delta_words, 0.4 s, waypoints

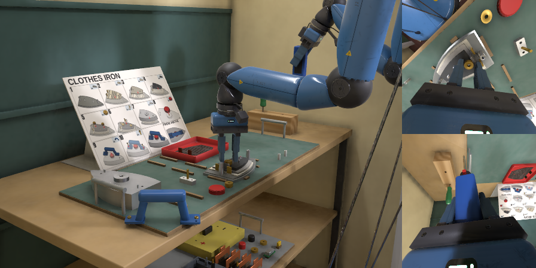R 340 138 1528, -45 86 22, -44 0 -90, 46. L 78 366 1135, 0 100 0, -99 0 -12, 27. Base. Camera 427, 0 26 97, 100 -1 0

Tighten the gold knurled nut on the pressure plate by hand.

R up 1 close 10 L near 1 ccw 49 close 27 B500500500
